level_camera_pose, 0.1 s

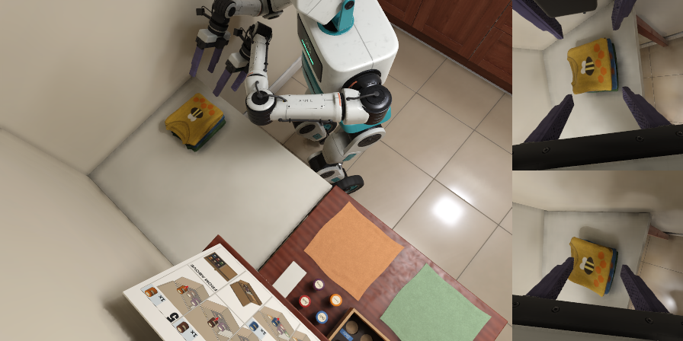R -338 1173 815, -48 76 -44, 51 65 56, 91. L -243 1176 726, -58 75 -32, 52 65 56, 94. Base. Camera 1348, -10 94 32, 99 11 0
R416793454452576456551565556091 L439794432442575468552565556094 B500500500

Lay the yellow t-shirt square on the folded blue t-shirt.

R417791455451575455551566556128 L441791432441573467551566555128
